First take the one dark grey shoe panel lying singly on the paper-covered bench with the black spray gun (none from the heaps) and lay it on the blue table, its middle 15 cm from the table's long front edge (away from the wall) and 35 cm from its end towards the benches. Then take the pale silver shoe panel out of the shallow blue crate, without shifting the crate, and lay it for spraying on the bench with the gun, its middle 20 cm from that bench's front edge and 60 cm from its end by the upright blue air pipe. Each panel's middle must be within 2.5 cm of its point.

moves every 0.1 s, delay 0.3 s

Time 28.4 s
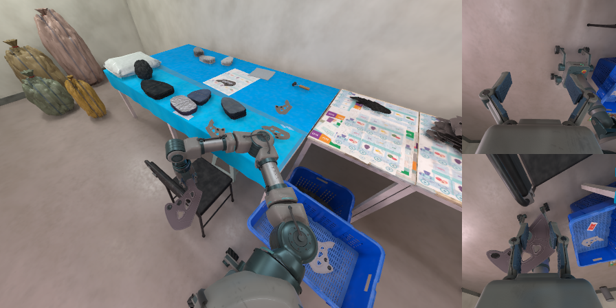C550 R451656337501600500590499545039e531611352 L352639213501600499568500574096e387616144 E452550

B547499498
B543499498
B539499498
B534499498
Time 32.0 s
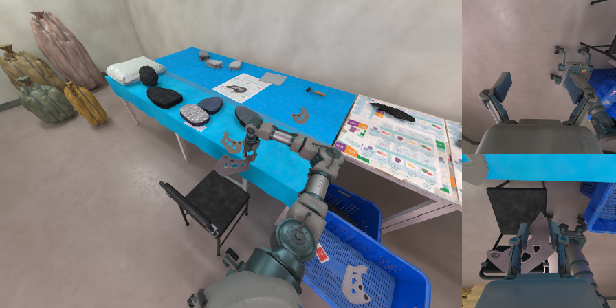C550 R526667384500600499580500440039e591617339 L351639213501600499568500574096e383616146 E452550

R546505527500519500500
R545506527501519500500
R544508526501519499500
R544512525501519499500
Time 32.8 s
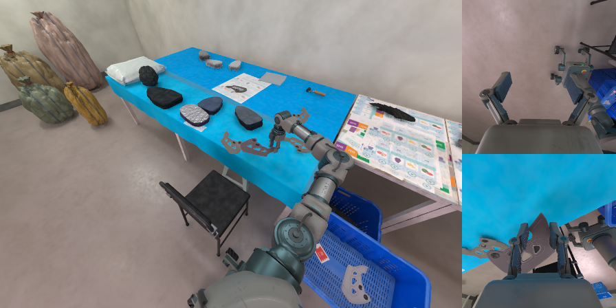C550 R565675407500600499534499406039e597617334 L351639213501600499568500574096e383616146 E452550

R512534507501507499500
R505529503
R501522501501500500500
R500515499
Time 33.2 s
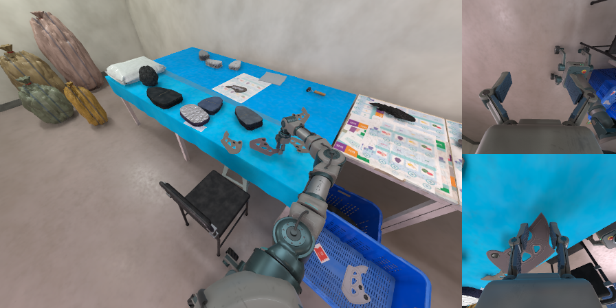C550 R577689415500600499512499401039e592619337 L351639213501600499568500574096e383616146 E452550

R499507499
hold
hold
hold
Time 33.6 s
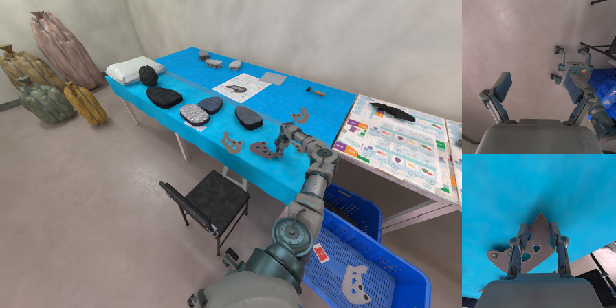C550 R578699415500600500511500401039e590621339 L351639213501600499568500574096e383616146 E452550

hold
hold
R499497498
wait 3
R499499499
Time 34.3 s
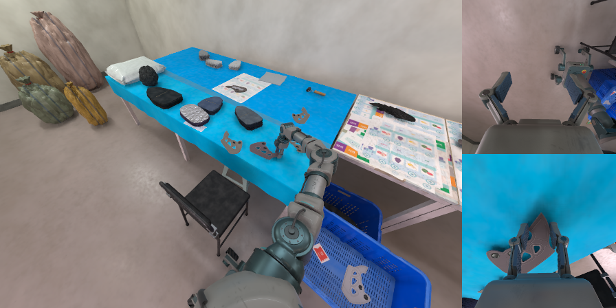C550 R578699415500600500511500401039e589621339 L351639213501600499568500574096e383616146 E452550

R499501499
R500502498
R500503498
R500503499
R500504499
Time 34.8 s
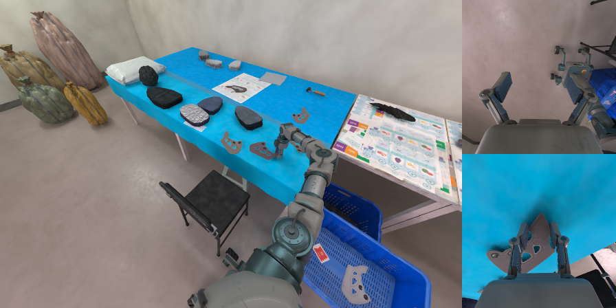C550 R577700415500600500511500401039e589621339 L351639213501600499568500574096e383616146 E452550

R501504499
R500498499
hold
hold
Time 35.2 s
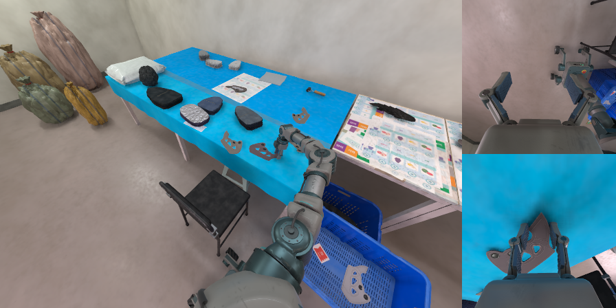C550 R577701415500600500511500401039e589622340 L351639213501600499568500574096e383616146 E452550

hold
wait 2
R501498498500500500527
hold
hold
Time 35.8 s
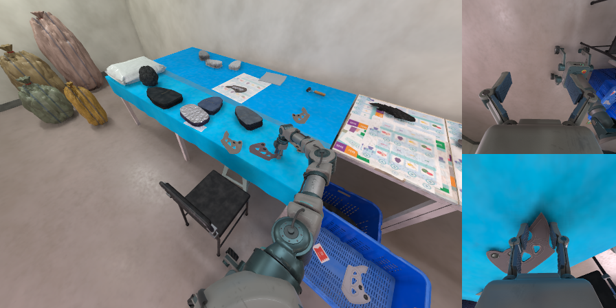C550 R577701415500600500511500401039e589622340 L351639213501600499568500574096e383616146 E452550

hold
hold
hold
R500483499
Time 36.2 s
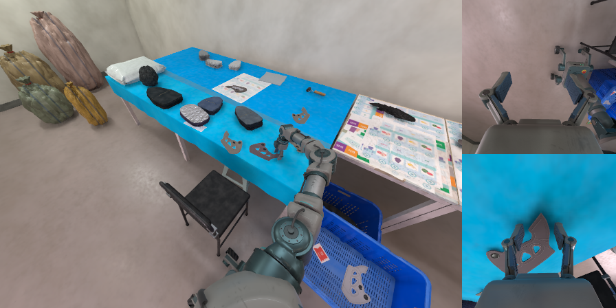C550 R577702415500600500511500401065e589622340 L351639213501600499568500574096e383616146 E452550

R500467498
R501455493
R503451486
R505457473
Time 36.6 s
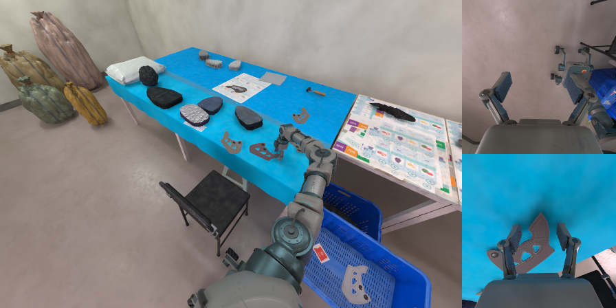C550 R577699415500600500511500401066e589621339 L351639213501600499568500574096e383616146 E452550

R507468460
R510481451
R511491447e532491459
R510497445e529494458
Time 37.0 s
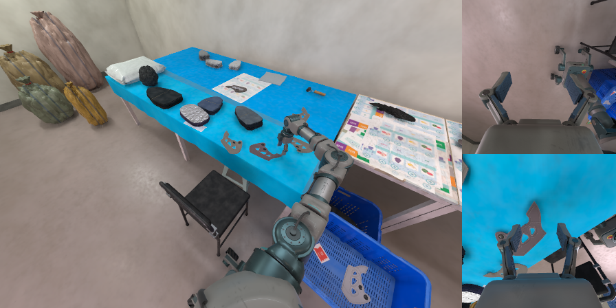C550 R578681409500600501511501401066e598616332 L351639213501600499568500574096e383616146 E452550

R509499446
R509499449499500501500
R509499454
R507499464
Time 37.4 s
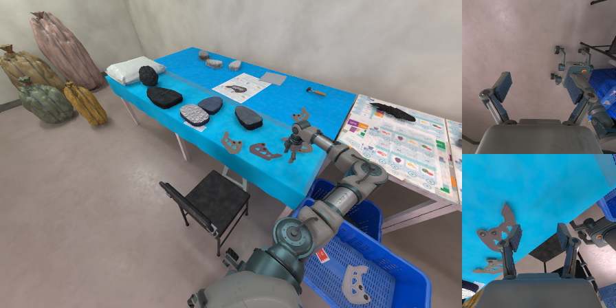C550 R582676388501600501511501401066e612612314 L351639213501600499568500574096e383617146 E452550

R505499474
R502499486
hold
hold
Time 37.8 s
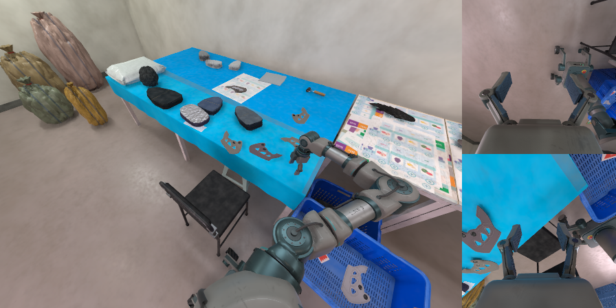C550 R586676370500600501511501401066e620609298 L350639213501600499568500574096e383617147 E452550

hold
hold
R501499498
B498500500
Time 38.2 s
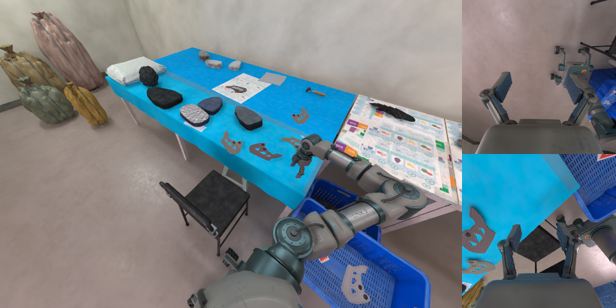C550 R586676367500600500511500401066e620608295 L350639213501600499568500574096e383617147 E452550

B493500500
B486500500
B478499500
B470499500
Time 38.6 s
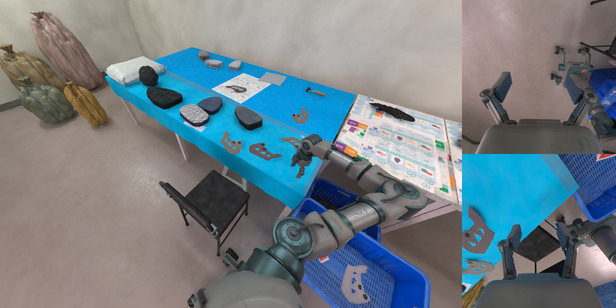C550 R586677366500600500511500401066e621608295 L351639213501600499568500574096e383617147 E452550

B463499500
B456498499
B450498499
B444498499
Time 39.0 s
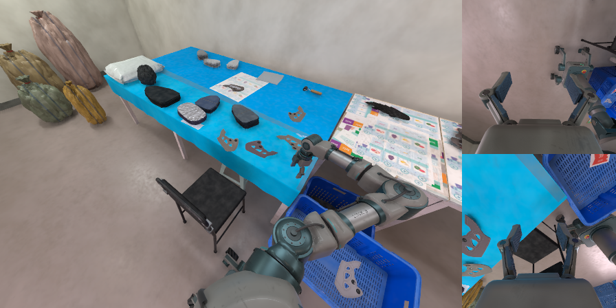C550 R587677366500600500511500401066e620608296 L351639213501600499568500574096e382617148 E452550

B439498500
B436498500
B433498499
B430498499
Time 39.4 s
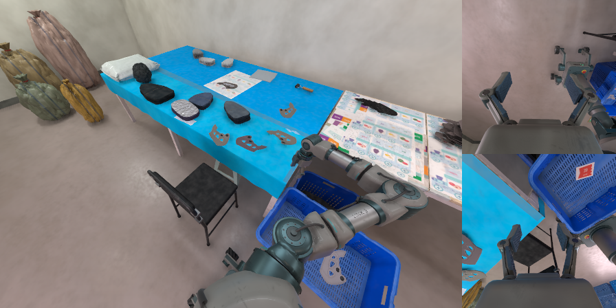C550 R587677366500600500511500401066e618608297 L351639213501600499568500574096e380617149 E452550

B428497499
B427497499
B427497499
B428498500
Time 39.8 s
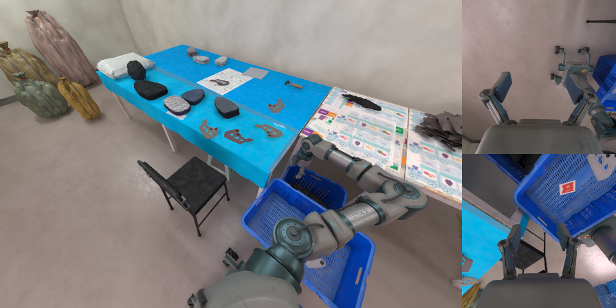C550 R586677367500600500511500401066e618608298 L351639213501600499568500574096e380617149 E452550

B431498500
R499498500 B433498499
B436498499
B441498499
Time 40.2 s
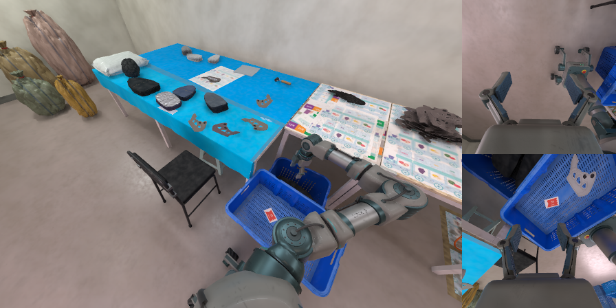C550 R586677367500600500511500401066e617608298 L350639213501600499568500574096e379617150 E452550

B446498500
B451498500
B457499499
B464499499
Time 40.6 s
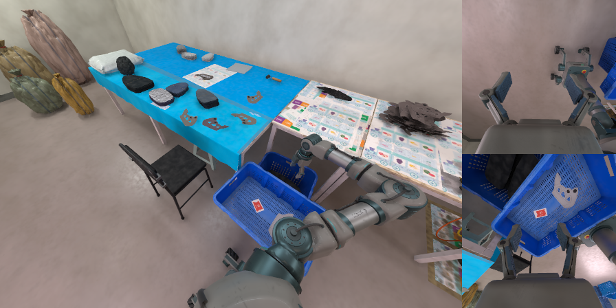C550 R586676367500600500511500401066e618608298 L350639213501600499568500574096e380617149 E452550

B471499500
B479499500
B486499500
hold
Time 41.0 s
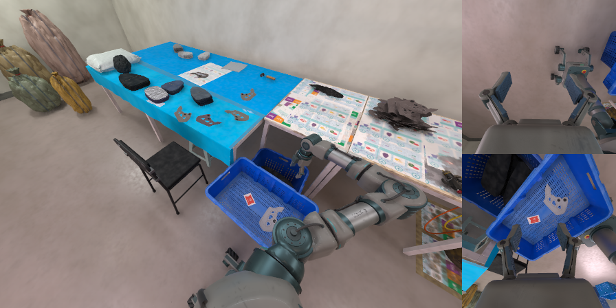C550 R586677367500600500511500401066e618608297 L350639213501600499568500574096e381617149 E452550

hold
hold
hold
hold
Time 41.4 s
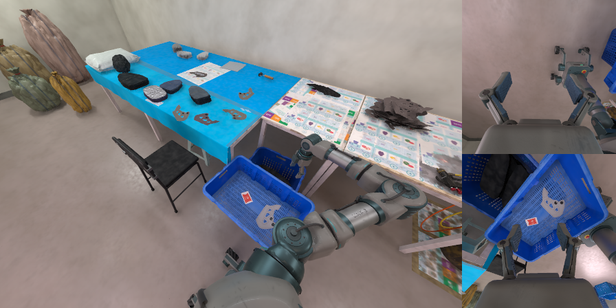C550 R586677367500600500511500401066e620608296 L350639213501600499568500574096e382617147 E452550

R500513496
R499529494500499500500
R499541493
R499547492501499500500e498509508
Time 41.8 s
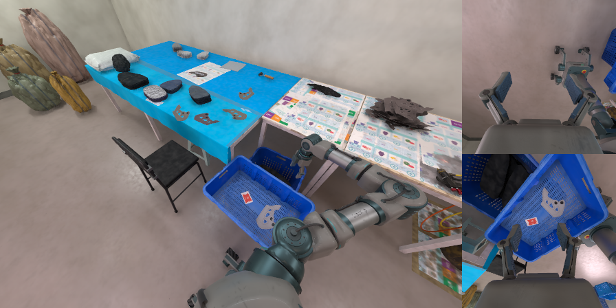C550 R586677367500600500511500401066e620608295 L350639213501600499568500574096e382617147 E452550

R499550491501498500500e497511511
R498551491e496510513
R498550491500499500500e495510515
R498550491500499500500
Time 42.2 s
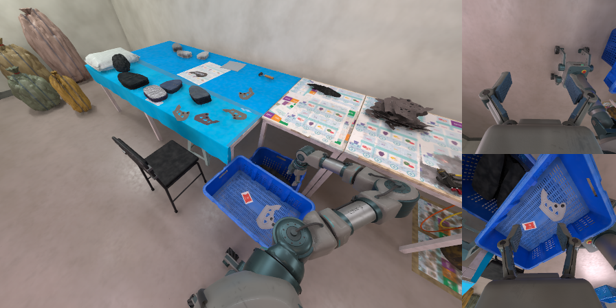C550 R585696364500600500513500401066e620610298 L350639213501600499568500574096e383617147 E452550

R499550492501498500500
R500550492501498500500
R499550494
R499550495501499500500e472508543
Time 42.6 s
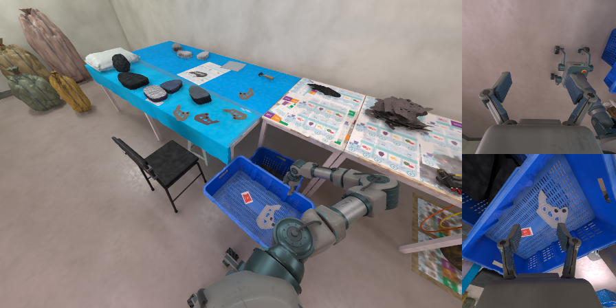C550 R584719361500600499515499401066e617615305 L350639213501600499568500574096e383617147 E452550

R500549496501498500500e463508550
R500550496e457516549
R499550497500499500500e454526542
R499550498500499500500e458537531
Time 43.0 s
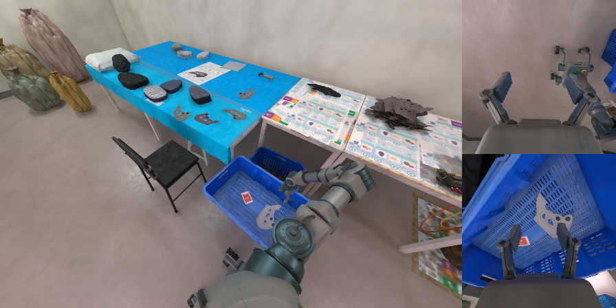C550 R584742358500600500517500401066e609619320 L350639213501600499568500574096e382617147 E452550

R499546499501499500500e468541517
R500542498
R501532500
R501522500
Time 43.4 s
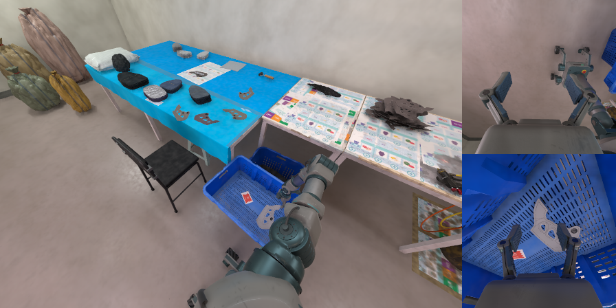C550 R584761357500600500518500402066e591629338 L351639213501600499568500574096e383617147 E452550

R501510500
hold
hold
hold
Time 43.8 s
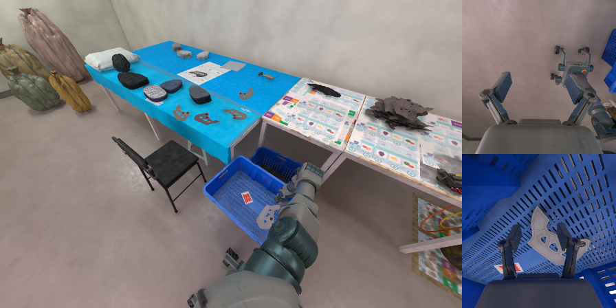C550 R584777356500600500519500402066e584644338 L351639213501600499568500574096e383617147 E452550

hold
R500499500
R500500500
R500502499
R501504498
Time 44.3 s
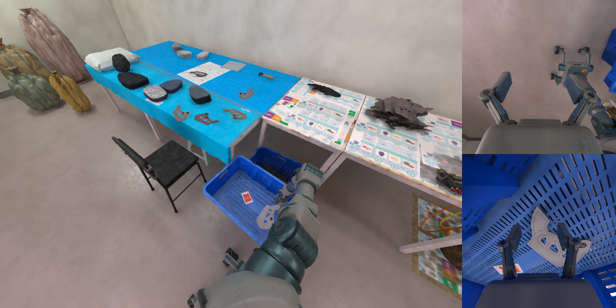C550 R584777357500600500519500402066e584645338 L351639213501600499568500574096e383617147 E452550

R500505498
R500504499
R500504499500501500500
R500504499
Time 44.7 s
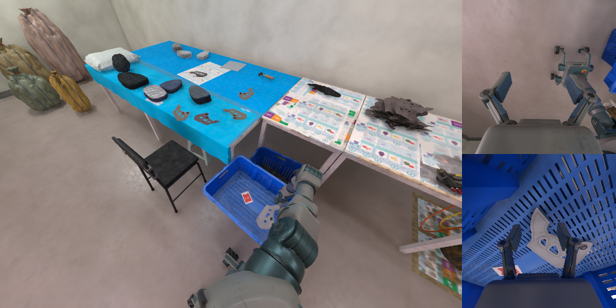C550 R584779356500600500519500402066e584646338 L351639213501600499568500574096e383617147 E452550

R501504499
R500504499
R501505499
R501504500
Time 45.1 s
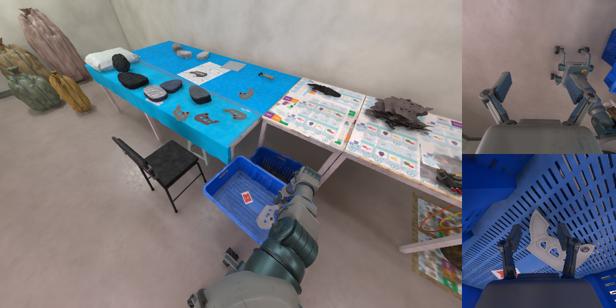C550 R584782356500600500518500402066e583649337 L351639213501600499568500574096e383617147 E452550

R501504499
R500504500
R500505500
R500504500
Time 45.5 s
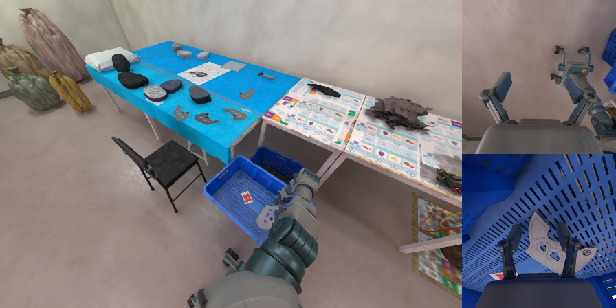C550 R584784356500600500518500402066e583652336 L351639213501600499568500574096e383617147 E452550

R500498500
hold
R501499500
hold
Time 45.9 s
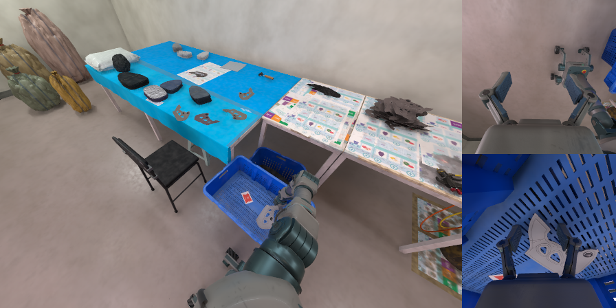C550 R584785357500600500518500402067e583654335 L351640213501600499568500574096e383617147 E452550

hold
hold
R500499500500500500460
R500499500500500500460
R500499500500500500460
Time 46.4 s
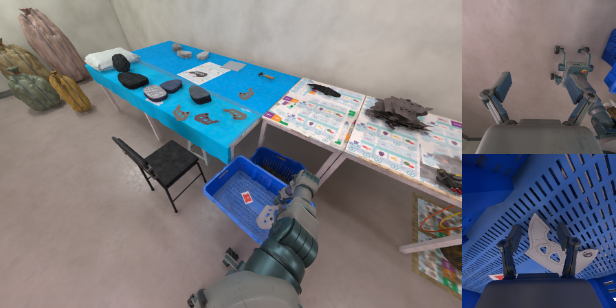C550 R584785356500600500518500402066e583653335 L351639213501600499568500574096e383617147 E452550

R500501500500500500460
R500503499500500500490
R500503499501500500490
R500503499500500500490
